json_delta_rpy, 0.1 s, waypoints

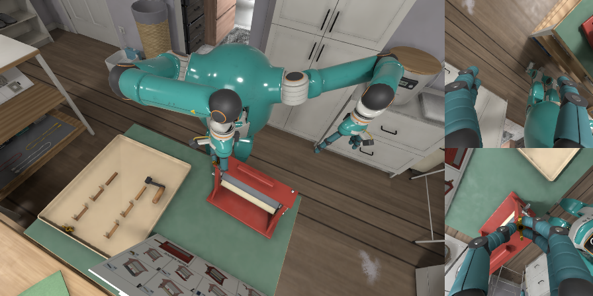R 443 26 241, -3 -2 -100, -89 -46 4, 6, tips 0 -12 145, 12 11 146, -12 12 146. L 240 420 182, 0 0 -100, 42 -91 0, 126, tips 0 75 145, 12 -74 147, -12 -74 147. Base. Camera 777 82 782, -58 -9 -81, -21 98 5

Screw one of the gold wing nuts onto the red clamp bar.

{"right": {"position": {"x": 0.2, "y": 0.0, "z": -0.9}, "rotation": {"roll": 0.0, "pitch": 0.1, "yaw": -13.7}, "grip": 0.00, "thumb": {"thumb_x": 0.0, "thumb_y": 15.0, "thumb_z": -7.0}, "index": {"index_x": 0.0, "index_y": -12.0, "index_z": -5.5}, "middle": {"middle_x": 0.0, "middle_y": -12.0, "middle_z": -5.0}}, "left": {"position": {"x": 0.2, "y": -0.1, "z": 0.0}, "rotation": {"roll": 0.1, "pitch": 0.2, "yaw": -0.2}}}
